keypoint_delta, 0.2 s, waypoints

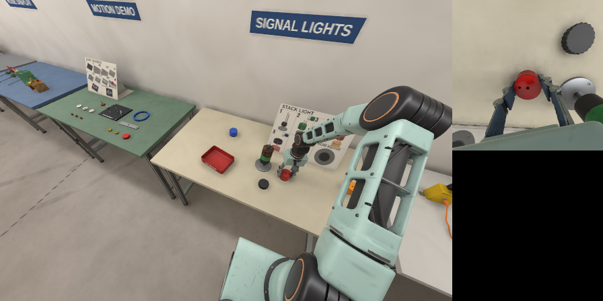R 337 734 457, 0 100 1, -99 0 10, 57. Base. Camera 762, 0 76 65, 100 0 0

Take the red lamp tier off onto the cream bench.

R500502500519500498481500502 B500500500
